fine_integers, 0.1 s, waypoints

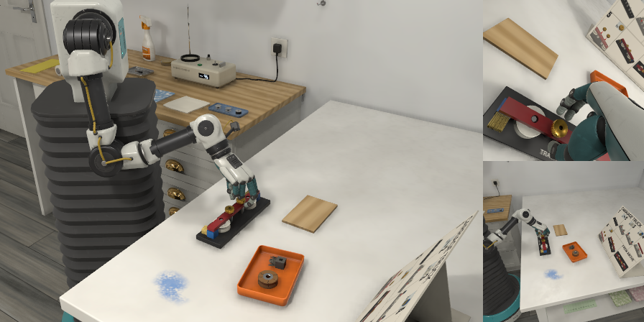R 417 -337 61, 0 0 -100, 78 -63 0, 39, tips 15 20 124, 24 73 125, 6 73 125, -10 40 66, -21 39 60. Base. Camera 364 -1542 825, 4 88 -47, 100 -4 1
41727,-33707,6119,-28375,-13476,35,3871,1485,1961,12422,2401,7335,12521,648,7329,12488,-969,4004,6558,-2118,3927,5961,0,0,0

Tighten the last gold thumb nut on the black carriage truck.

41703,-33707,6156,-24662,-19469,-3,3892,1507,1906,12425,2399,7341,12519,650,7335,12484,-969,4006,6571,-2111,3917,5869,-1,-8,-3
